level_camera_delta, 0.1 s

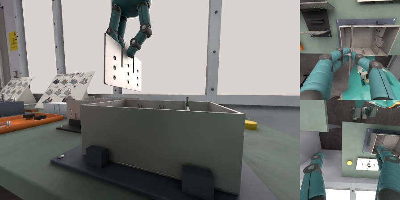R 254 -179 86, 0 100 0, -98 0 19, 126, tips 0 -75 146, 12 74 147, -12 74 147. L -49 -91 230, -8 99 -7, 92 5 -38, 0, tips 0 8 144, 12 -6 146, -12 -6 146. Base. Head 11 4. Camera 116, 0 8 100, 100 0 0

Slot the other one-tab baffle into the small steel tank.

R500500500 L505511490500493500500t500474483i500521488m500521488
